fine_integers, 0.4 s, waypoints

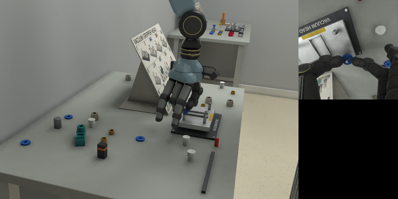R 346 160 71, 0 0 -100, 26 97 0, 18, tips 0 -24 158, 30 95 176, 0 18 161, -30 95 176. Base. Camera 50 1141 488, 37 -86 -35, -91 -41 5
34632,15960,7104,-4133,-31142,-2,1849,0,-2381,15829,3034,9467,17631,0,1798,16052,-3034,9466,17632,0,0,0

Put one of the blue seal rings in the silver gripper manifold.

34661,15973,6450,-4007,-31092,43,456,0,-1631,15479,3034,9459,17638,0,511,15428,-3034,9458,17639,60,0,2
